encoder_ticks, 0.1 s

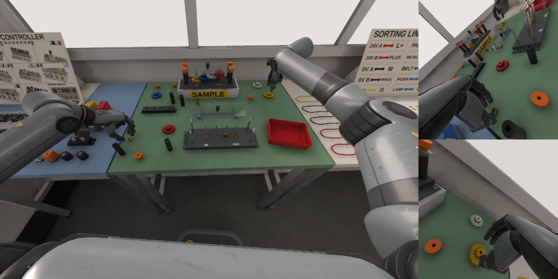R joints 75 44 -63 54 63 -59 35, 806 -276 861, -1 0 -100, 100 -10 -1, 33, tips 16 23 124, 26 72 125, 6 72 124, -13 40 67. L joints -22 77 21 132 80 -61 3, 459 349 835, 0 0 -100, -88 47 0, 21, tips 17 -28 123, 25 -65 124, 6 -65 125, -13 -40 66. Torso joints 501. Base. Camera 126 4 1250, 62 4 -78, 6 -100 0
2898,2549,1331,2663,2765,1372,2442,33,16,23,124,26,72,125,6,72,124,-13,40,67,1802,2920,2285,3551,2957,1360,2080,21,17,-28,123,25,-65,124,6,-65,125,-13,-40,66,501,0,0,2048

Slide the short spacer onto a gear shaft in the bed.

2898,2549,1331,2663,2765,1372,2442,33,17,22,124,26,72,124,6,72,124,-13,40,66,1799,2915,2257,3547,2934,1381,2076,21,17,-28,123,25,-65,124,6,-65,124,-13,-40,66,501,0,0,2048
